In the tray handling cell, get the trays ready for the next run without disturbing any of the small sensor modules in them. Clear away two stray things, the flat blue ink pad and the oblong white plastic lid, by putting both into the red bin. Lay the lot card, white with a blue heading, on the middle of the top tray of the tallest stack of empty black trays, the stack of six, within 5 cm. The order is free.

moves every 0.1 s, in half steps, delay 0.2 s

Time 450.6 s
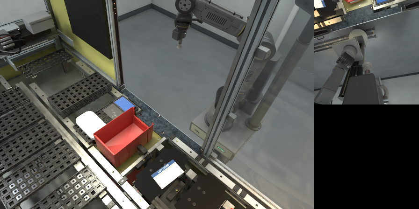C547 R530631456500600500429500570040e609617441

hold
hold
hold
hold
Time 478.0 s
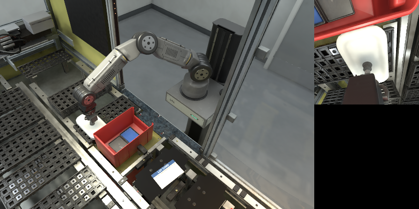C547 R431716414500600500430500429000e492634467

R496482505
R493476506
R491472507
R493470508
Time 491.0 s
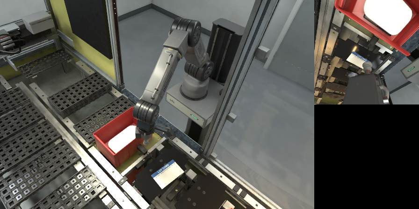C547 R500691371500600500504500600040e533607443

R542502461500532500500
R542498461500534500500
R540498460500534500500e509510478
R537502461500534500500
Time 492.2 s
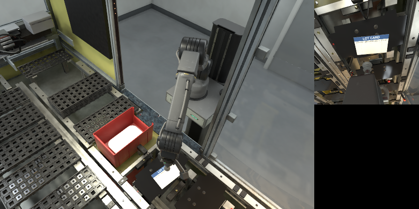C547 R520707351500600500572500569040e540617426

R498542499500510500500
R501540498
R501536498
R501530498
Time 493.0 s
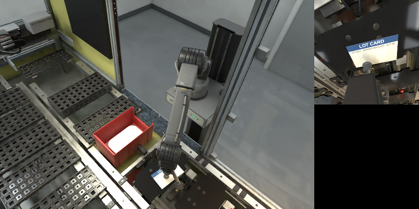C547 R520722351501600500578499562040e539623420

hold
hold
hold
R500500500499500502460
R499504497
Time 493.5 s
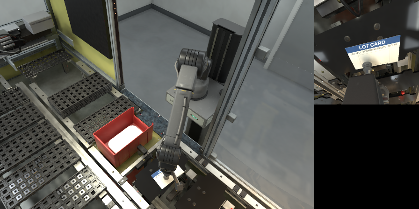C547 R520723351501600500578499562040e539624420

R499506497
R499508497
R498506499
R500506500
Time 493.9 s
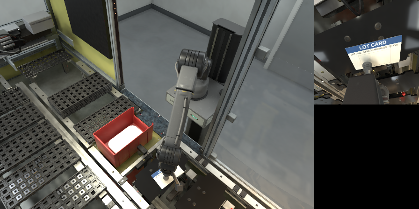C547 R520724350500600500578500562000e539624419

R500508500
R501508498
R501508498
R500508500
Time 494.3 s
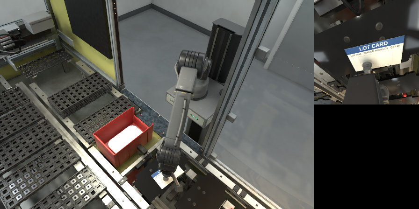C547 R520726350500600500578500562000e539625419

R500506500
R500500500
hold
hold
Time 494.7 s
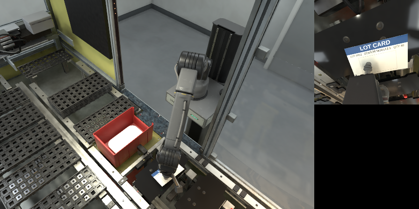C547 R520726350500600501578500563000e539625418

hold
hold
hold
hold
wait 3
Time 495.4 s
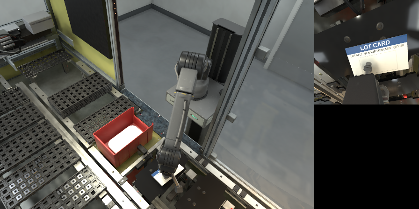C547 R519725350500600501578500563000e539626418

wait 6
R502504501496500499530
hold
hold
hold
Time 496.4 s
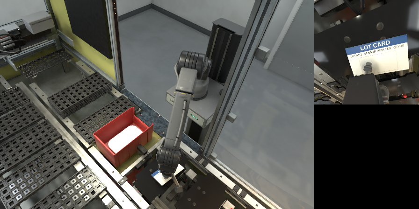C547 R519725350500600500578500563000e539625418

hold
R501504498
hold
hold
hold
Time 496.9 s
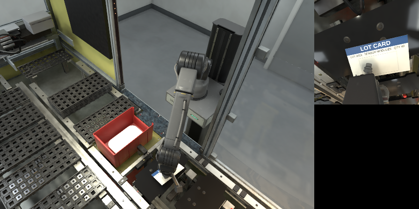C547 R519726350500600500578500563040e539625418

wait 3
R503502499
R503502497
R504502495
R504500495
R504500495
R506502496
R506502496
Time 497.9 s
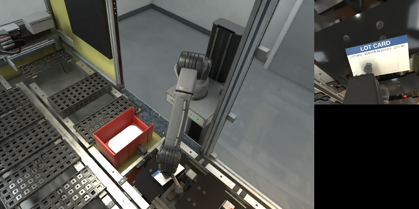C547 R520725349500600500578500563040e539626418

R504502495
R505500493
R505500493
R504500495
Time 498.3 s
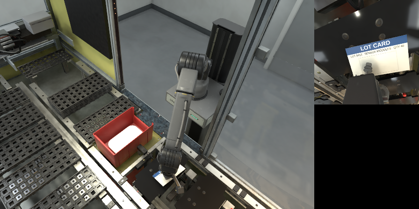C547 R521725349500600500578500563040e539626418

R503500497
R501500496
hold
R501500498
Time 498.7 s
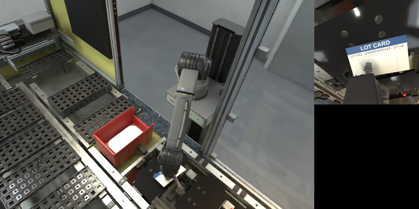C547 R521725348500600500578500563040e539626418

hold
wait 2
R499500502
R498498506
R497498507
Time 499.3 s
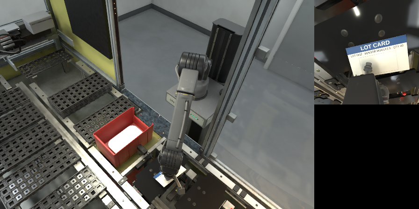C547 R521725348500600500578500563040e540626418

R495498507
R493498506
R493498506
R494498504
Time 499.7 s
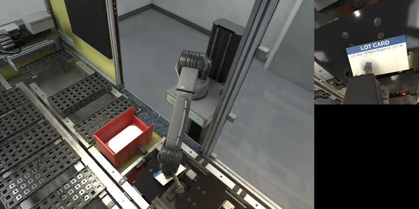C547 R521724349500600500578500562040e539625419

R495498502
R494498504
R496498505
R496496505
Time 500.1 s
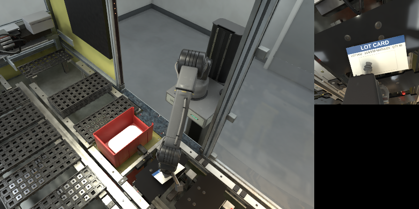C547 R519723350500600500578500562040e539624420

R496496505
R496496505
R495496507
R495498507
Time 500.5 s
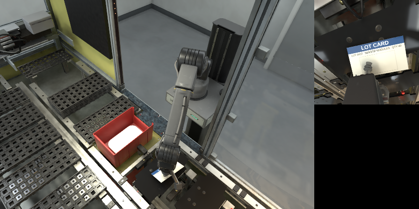C547 R519722351500600500578500563040e539623421

R496498505
R495498502
R494496504
R494496504
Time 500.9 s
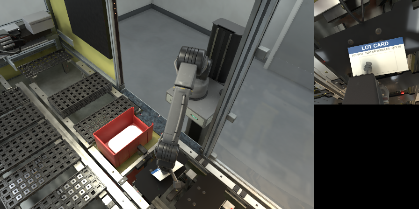C547 R517721353500600500578500563040e538622421

R496496505
hold
hold
hold
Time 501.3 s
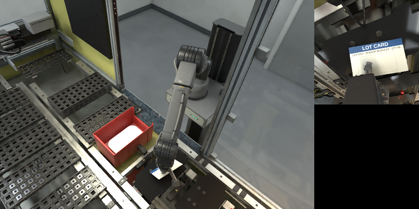C547 R517721353500600500578500563040e538621422

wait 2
R500498500
hold
R500496500
R499496502
R499494502
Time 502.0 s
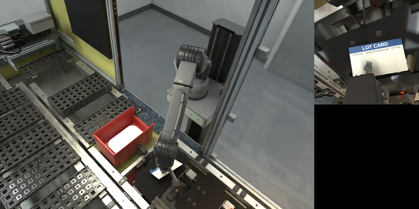C547 R517720353500600500578500563040e538621422

R500494500
R500496500
R500496500
R500496500
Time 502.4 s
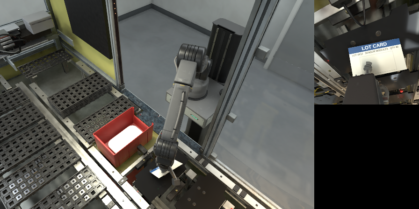C547 R517719354500600499578500563040e538621423

R500496500
R500496500
R500496500
hold
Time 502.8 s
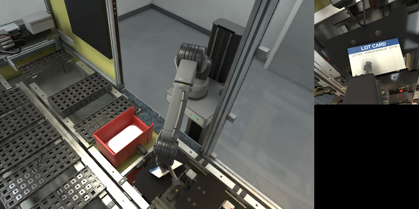C547 R517718354500600499578500563040e538620423

hold
hold
hold
hold
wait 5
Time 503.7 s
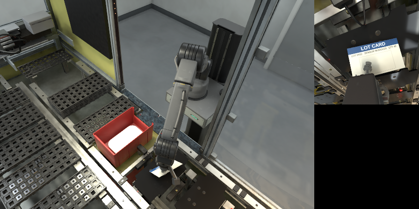C547 R517718353500600499578500563040e538620423

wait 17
R499500502
R497498501494500498500
R497496503491500494500
R498494506490500494500
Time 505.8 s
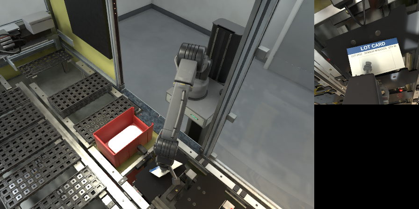C547 R516718354501600498578501563040e538620424

R499494504488500493500
R499494504488500491500
R499494504488500491500
R496496505488500493500
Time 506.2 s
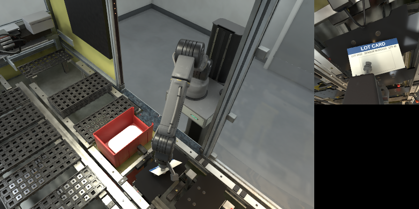C547 R516716354506599491578502563040e535617428

R494496504488500493500
R496496505488500491500
R499498504488500491500
R497498503490500492500
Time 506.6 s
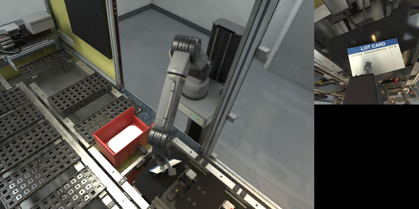C547 R515715355512598482578502562040e532615432

R497496503490500492500
R498496506488500491500
R497496507488500493500
R496496505488500493500
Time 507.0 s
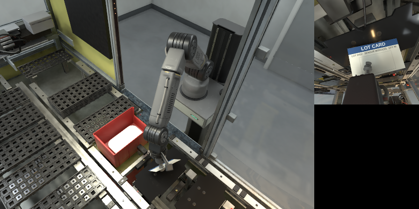C547 R515715356518595474578502562040e528615436

R496498505488500491500
R496498505488500491500
R496498505488500493500
R496500505490500494500
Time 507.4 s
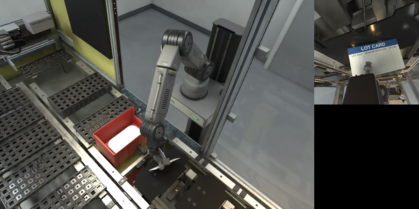C547 R514714357523591466579503562040e523615440

R496500505490500492500
R496500505488500491500
R496498505488500493500
hold
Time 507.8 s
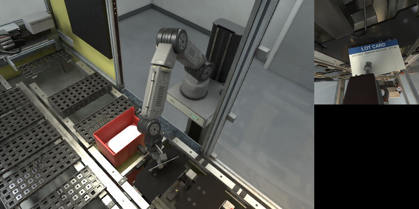C547 R513714359529586457579504562040e518616444

R499500502
hold
hold
hold
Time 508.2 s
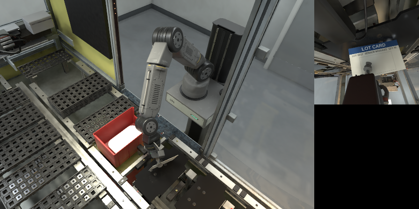C547 R513714359530584455579504561040e516616446

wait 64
R501494498
R501488496
R501488496
R501490498
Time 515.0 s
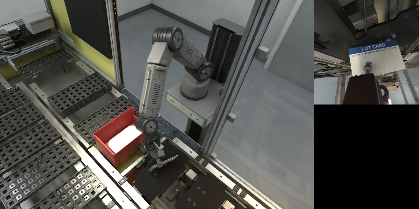C547 R513712359531584455579504561040e517615446

R501494498
hold
hold
hold
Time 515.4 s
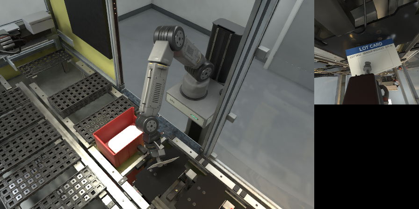C547 R513711358530584455579504561040e517615446

hold
hold
hold
R500500500502502501500
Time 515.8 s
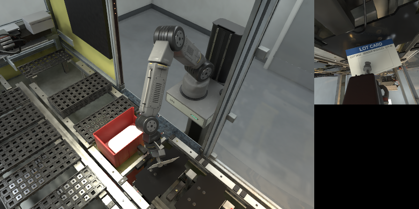C547 R513711358530584455579504561040e517615446

R502500501504506501500
R502500501510510502500
R502500501514514503500
R505500498517516505500
R507500499521518506500
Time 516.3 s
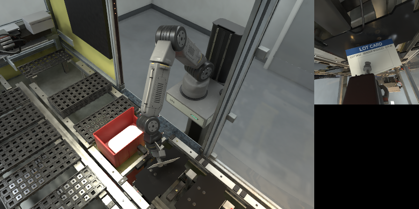C547 R513711358526587459583502556040e522613444

R506502500520518508500
R506502500520520508500
R507502499521520506500
R508500497521520506500
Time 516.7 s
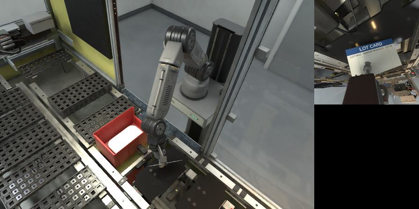C547 R515711358518593468589499545040e531611438

R507500499520520508500
R505500498520520508500
R505500498521520506500
R507502499521518506500
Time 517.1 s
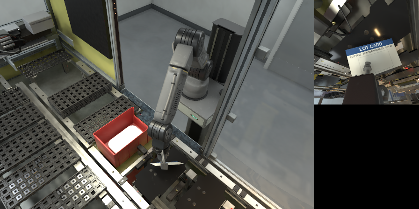C547 R516711358509598481595498531040e539612433

R507502499519516506500
R505500498517514507500
R503500499511510504500
R502502501506508502500
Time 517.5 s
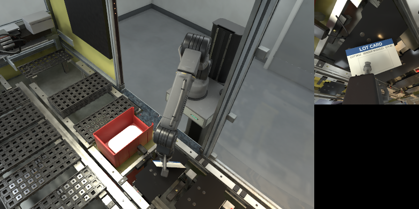C547 R517712357502600497599499516040e543614427

R501508503504504501500
R502514501
R502516501e491506496
R502518501
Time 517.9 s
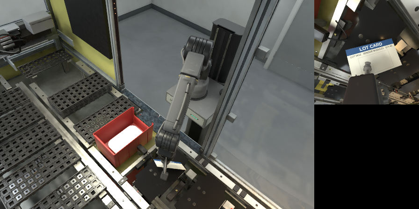C547 R518713358500600500599500512040e544615426

R498518499
R499518497
R500518500
R502518501
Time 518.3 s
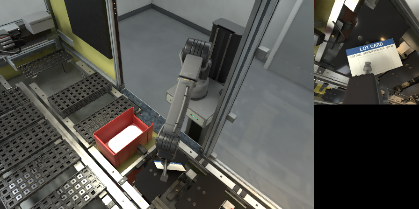C547 R518717358500600500599500513040e543617425

R502516501
R499516502
R499516502
R500516500
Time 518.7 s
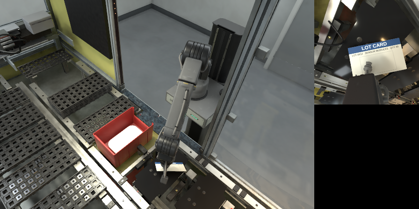C547 R518720358500600500599500513040e542619423

R502514501
R502512501
R500512500
R500510500
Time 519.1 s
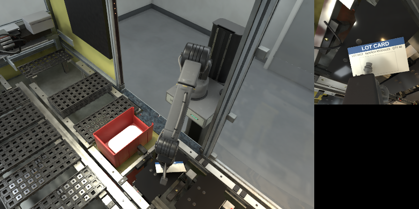C547 R518723358501600500599499512040e542620422

R500506500
hold
hold
hold
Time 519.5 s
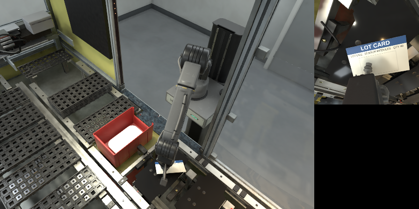C547 R518725358501600500599499512040e542620422

hold
R500502500502498501500
R500502500506500500500
R500504500509500499500
R498504499509500499500
R498502499508500501500
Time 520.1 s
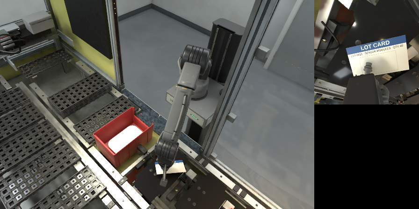C547 R518725358502600505599498512040e542622420

R498502499509500499500
R498502499507500499500
R498502499507500499500
R499502502509500499500
